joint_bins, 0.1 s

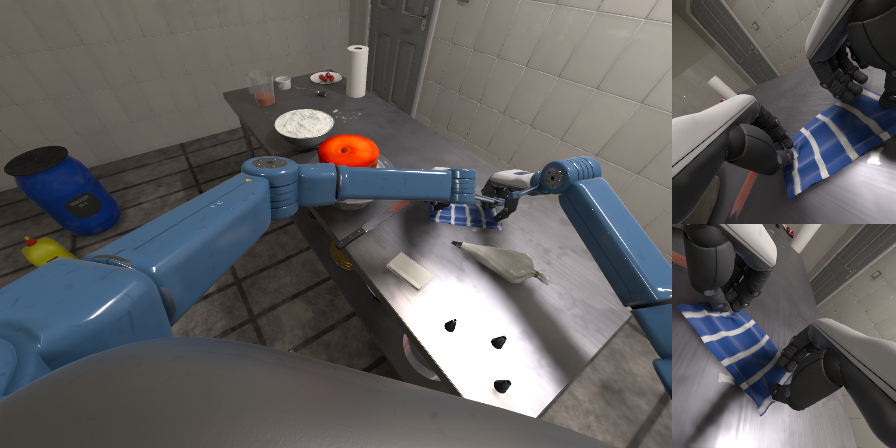R joints 41 39 -33 87 47 -67 -1, 859 -345 23, 5 -8 -100, 92 39 2, 35, tips 21 38 177, 30 95 178, 6 95 178, -17 96 172, -39 99 155. L joints 71 4 -89 76 23 -75 83, 849 -168 22, 20 1 -98, -98 -2 -20, 0, tips 21 -59 175, 30 -80 178, 6 -80 178, -18 -81 173, -39 -83 155. Torso joints 380. Camera 132 16 652, 65 16 -75, 23 -97 0

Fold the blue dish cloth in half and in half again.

128 128 128 128 128 128 128 72 128 128 128 127 128 128 128 128 128 128 128 128 128 128 128 130 128 130 130 130 126 126 32 128 129 128 128 128 128 128 128 128 128 128 128 128 128 128 128
